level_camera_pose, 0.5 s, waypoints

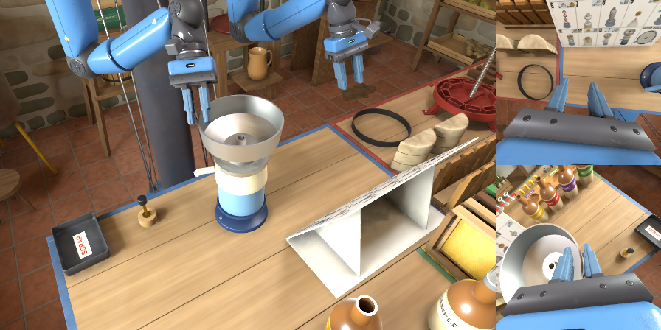R -103 447 612, 12 75 -65, -99 12 -4, 22. L 273 475 818, 27 94 -21, -90 17 -40, 39. Base. Camera 776, 0 69 72, 100 -1 0
R474612403512575435401512496022 L568619454527594479410517460039 B500500500

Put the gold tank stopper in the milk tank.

R467607402501569428401508507044
